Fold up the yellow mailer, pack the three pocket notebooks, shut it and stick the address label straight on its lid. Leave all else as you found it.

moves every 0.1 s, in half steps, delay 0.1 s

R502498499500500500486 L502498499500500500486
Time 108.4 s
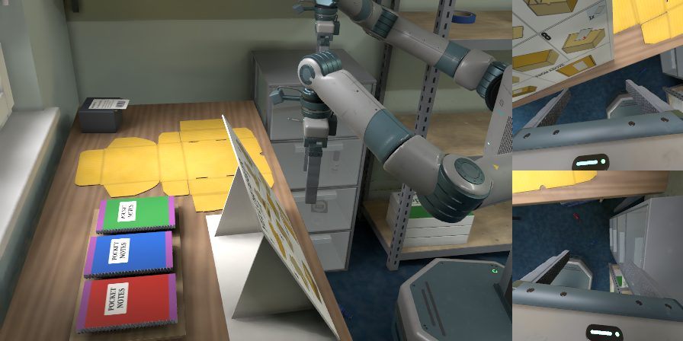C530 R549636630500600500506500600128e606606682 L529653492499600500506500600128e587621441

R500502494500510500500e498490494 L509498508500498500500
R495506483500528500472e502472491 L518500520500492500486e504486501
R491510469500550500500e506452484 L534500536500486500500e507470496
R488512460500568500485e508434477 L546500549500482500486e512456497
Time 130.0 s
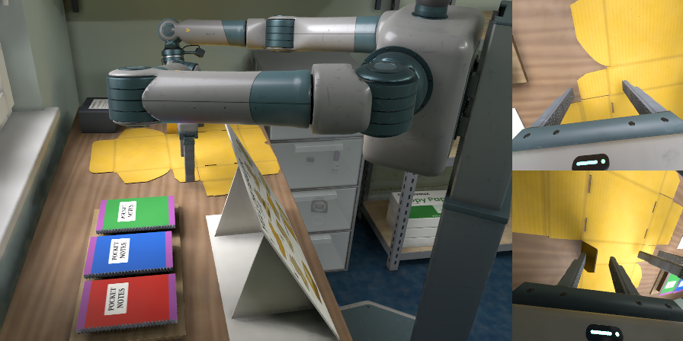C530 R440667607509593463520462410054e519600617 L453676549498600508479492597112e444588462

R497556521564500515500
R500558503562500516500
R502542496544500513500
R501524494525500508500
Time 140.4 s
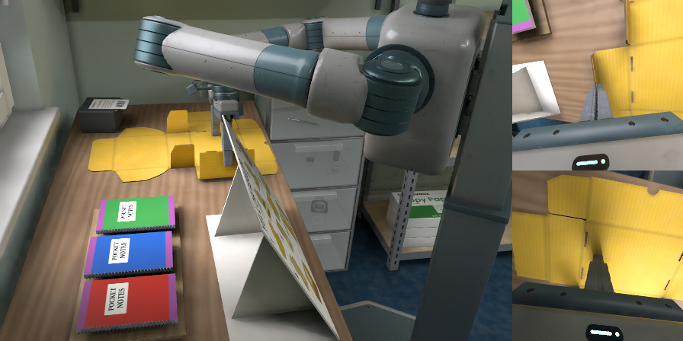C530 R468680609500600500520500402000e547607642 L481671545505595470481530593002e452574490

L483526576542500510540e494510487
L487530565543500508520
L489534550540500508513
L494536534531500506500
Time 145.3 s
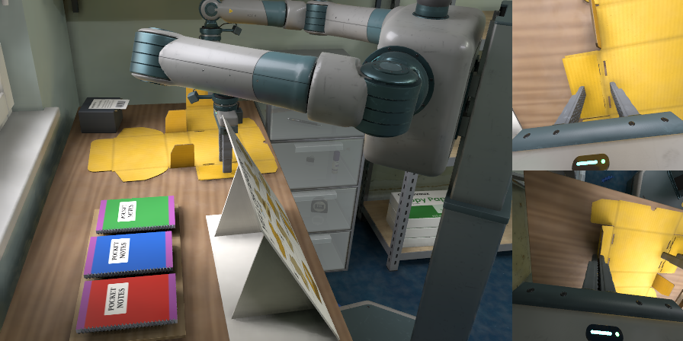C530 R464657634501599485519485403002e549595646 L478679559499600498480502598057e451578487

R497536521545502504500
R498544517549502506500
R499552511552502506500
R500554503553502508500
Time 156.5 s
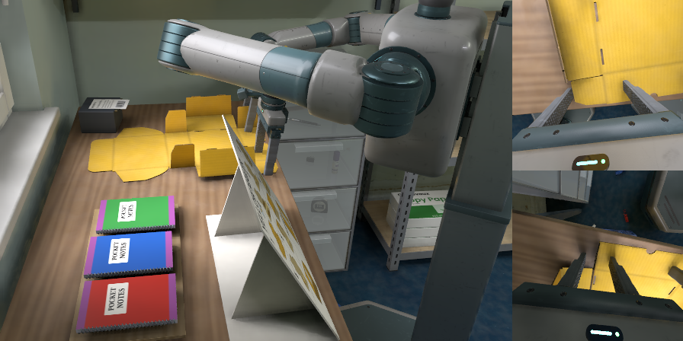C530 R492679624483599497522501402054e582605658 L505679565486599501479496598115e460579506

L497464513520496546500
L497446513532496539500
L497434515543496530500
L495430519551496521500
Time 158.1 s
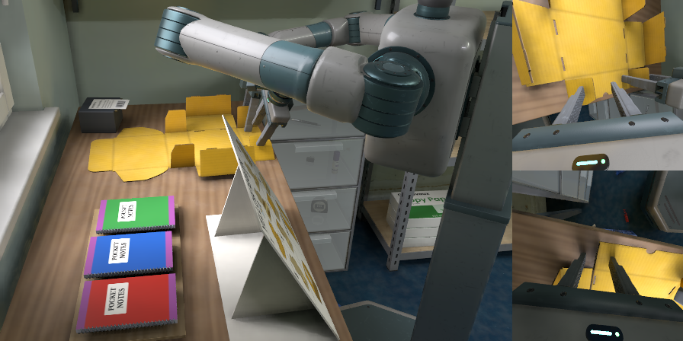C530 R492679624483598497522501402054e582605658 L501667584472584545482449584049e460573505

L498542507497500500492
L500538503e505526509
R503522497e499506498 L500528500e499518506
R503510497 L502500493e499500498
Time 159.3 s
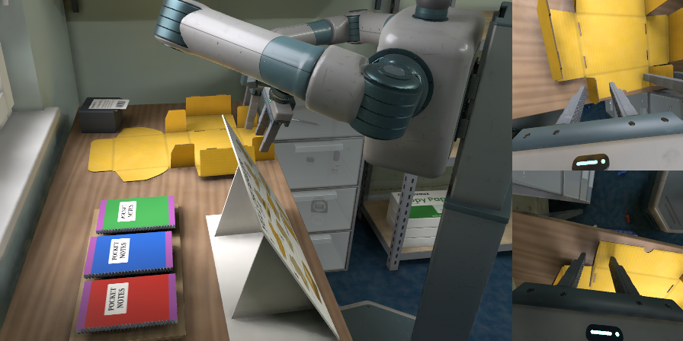C530 R492676624483598499521503402054e582604658 L503668572475593526480469593054e461567505

R499500498 L505560491438500484500
L506542495454500488500
L506522498
hold
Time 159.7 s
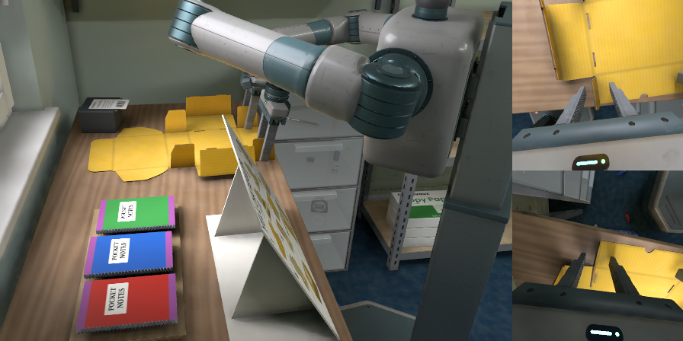C530 R492677625483599499521503402054e582604658 L504676570482598496479500598054e466570514

hold
hold
L500500497500500500500
R502500499
R501510502 L500510500
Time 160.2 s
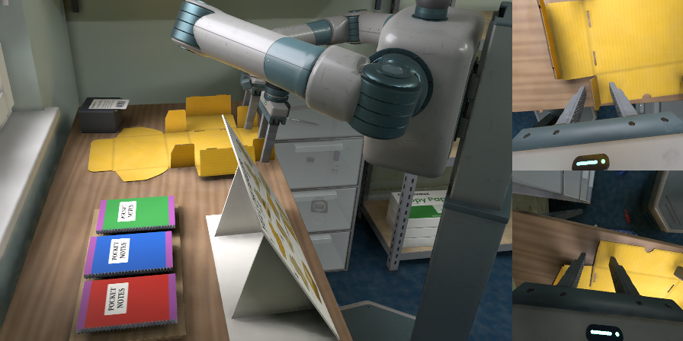C530 R492677624483598499521503402054e582604658 L504677570482598494479502598054e468572515

R503520503 L500520500500498500500
R501524502 L500524500
R502520499 L499520496
R501514489 L501514486
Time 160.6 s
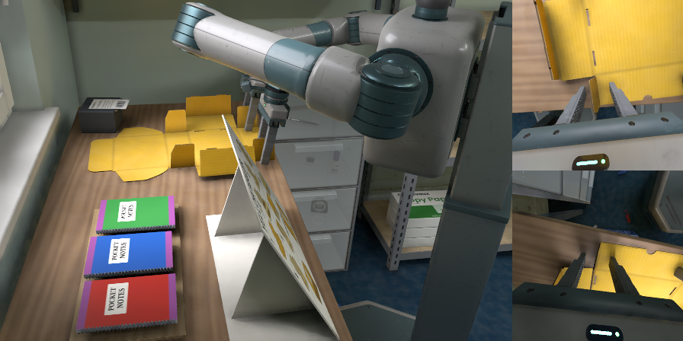C530 R492679625483598499521503402054e582605658 L504679570483598494478502598053e468573516

R502514477 L500512474499500498500
R505514462500502500500 L500512459499504498500
R508516447500506500500 L497512443496506498500
R515516436502512499500 L493512428494512499500
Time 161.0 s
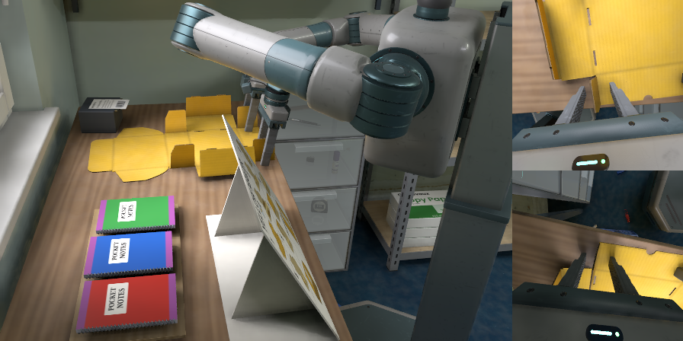C530 R492679624482598499521503402052e582605658 L504679569482598496479500598055e466573514

R520516429502516499500 L489510418494514499500
R526516422502518499500 L486510411493518501500
R531516418502520499500 L483510407494520499500
R531516412502522499500 L481510404492522499500
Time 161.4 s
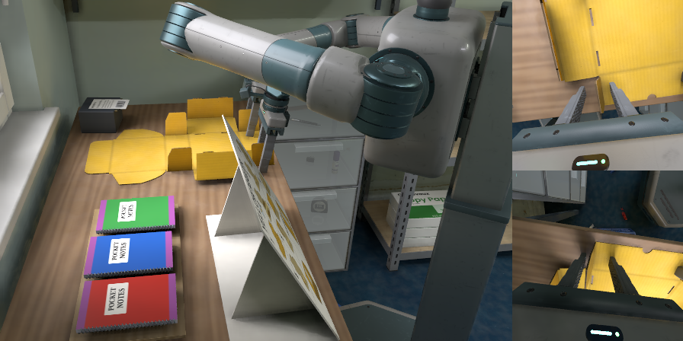C530 R494679614482598500514503401052e579607657 L503679559482598498486499599056e462571507

R530516411500524500500 L481508404494524499500e470486445
R530516411500524500500 L481510404494524499500
R530516413502524499500 L481510407494524499500
R529514416500522497500 L481508414493522501500
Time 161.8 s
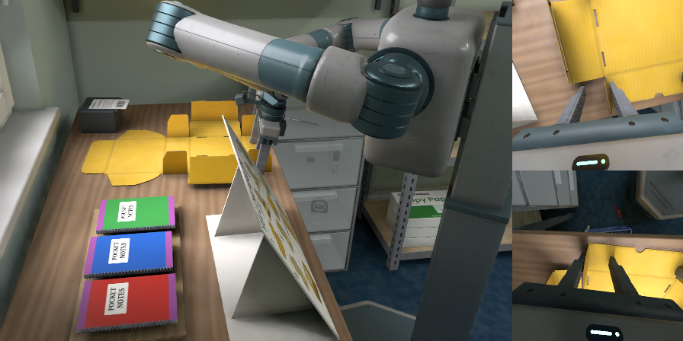C530 R498679602482598502502503400053e575610655 L500679546482598500498500600055e456569498

R528514420500522497500 L481508420493520501500
R524516428500518497500e454528476 L481508430494518499500
R523514437500516497500 L483508439496516501500
R514514455 L487508456
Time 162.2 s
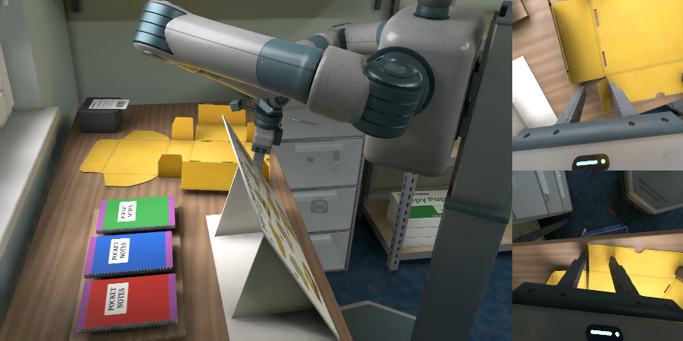C530 R502679591483598504490503401054e569614652 L497679535482598501510500600055e452567488

R510514474 L494508474
R507504496 L497498497
R505488512502502499516 L499484514494500499515
R503460516 L500458518e513456515
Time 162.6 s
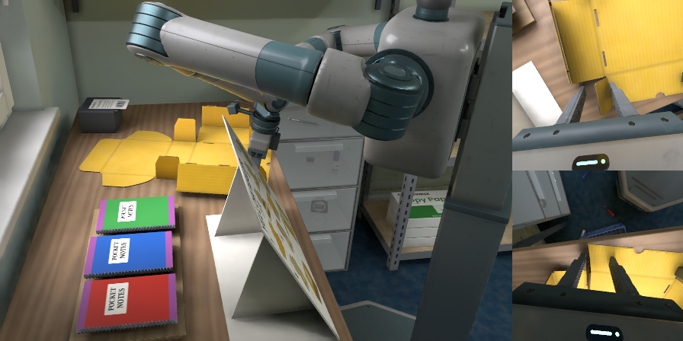C530 R503679586483598505486502401054e566615650 L495679531482598502514500599054e451567485

R502428512 L501426514497500500507
R502394506500500500500 L502394509500498500500
R503378500500496500500 L498380504503492497485
R502392499500480497500 L480396514512476490500
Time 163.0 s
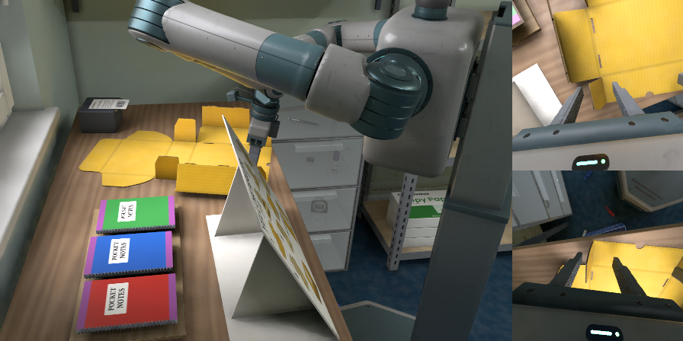C530 R503671588483598505485503401070e566610652 L495670533482598500514502599067e453558485

R501420502501460494505 L460426527520460481485e481472402
R501454502501444492500 L447458539527448473500e472510394
R503474503500434490500 L437478546530442470486e470532398
R503486500498430491500 L435488551533440470500e471548405
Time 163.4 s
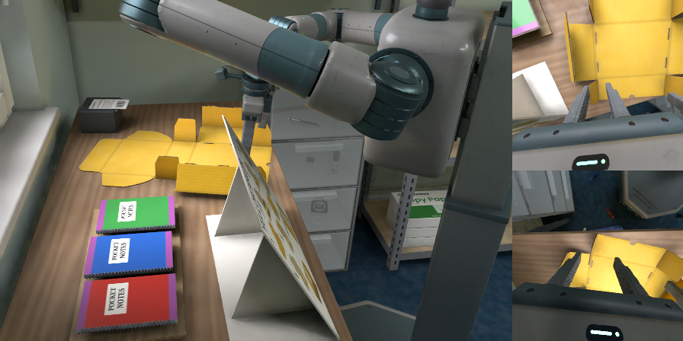C530 R503656589485599503502503400075e565601653 L491657537490599506497494600038e451551473

R504490502498428491506 L435494551531438472492e474552415
R506492501498428491500 L434502549527434473500e478556433
R506494501501426492504 L433514548521432472494e483556454
R503496500502426493500 L430526547514430473500
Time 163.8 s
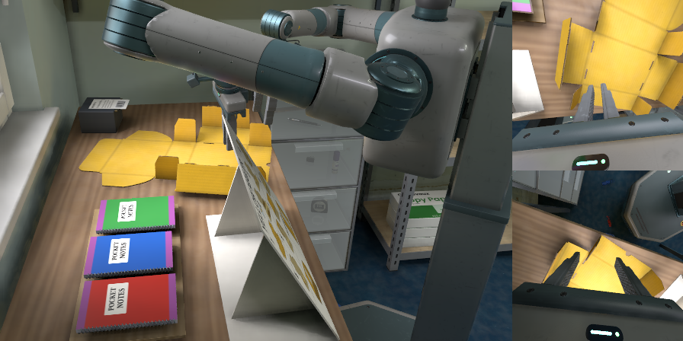C530 R504655589490599497539501408081e567599654 L480656545501598520462482591016e447558459

R502498499505426493505 L430534547508430475497
R500500500506428495500e483488496 L429538549505430475500
R502500499506428495505 L430540550504428476495
R500500497507428496500 L437544549502428477500
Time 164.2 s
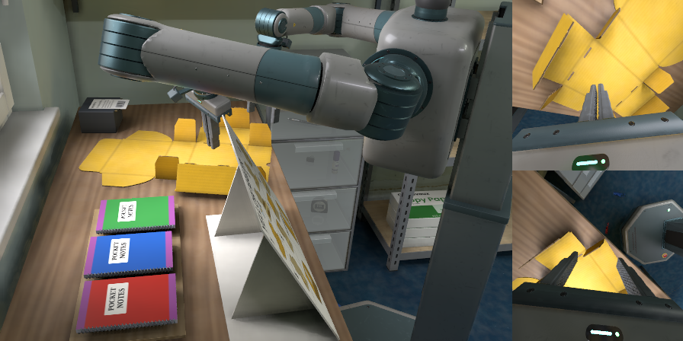C530 R504654590495600496572500431090e565597654 L470660553507596527429486569004e445566457

R500500497507426496505 L445550550501428479500
R500502497507426496500 L464562550498428481500e502546556
R500502500507430496500 L478570549494430487500e506538567
R500502500506450498500 L491558536494448492500
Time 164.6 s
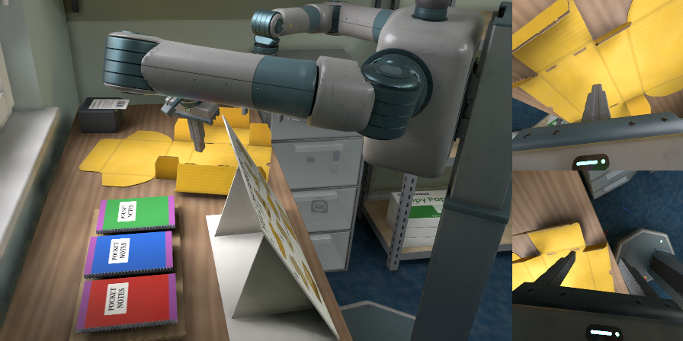C530 R504655589499600498593501464100e562596653 L460668561508595529407496536000e445574462

hold
R500498497502488499500
R502498496
hold
